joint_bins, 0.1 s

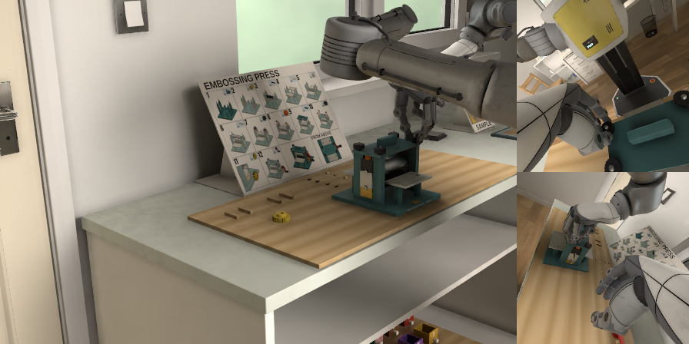R joints 89 88 -76 124 111 -50 -6, 566 -256 955, 1 0 -100, 51 86 1, 29, tips 15 28 134, 25 73 135, 7 73 135, -11 43 71. L joints 98 29 -74 84 137 -93 -92, 531 -51 911, 1 -1 -100, 98 21 1, 4, tips 17 -40 133, 26 -68 136, 6 -54 132, -11 -46 61. Torso joints 555. Base. Camera -283 1229 1281, 69 -67 -29, -70 -71 -3

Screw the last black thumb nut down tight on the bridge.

128 128 128 128 128 128 128 72 128 128 128 128 128 128 128 128 128 128 128 128 129 123 128 124 126 116 112 0 128 129 129 128 128 128 128 127 129 128 128 129 128 128 128 128
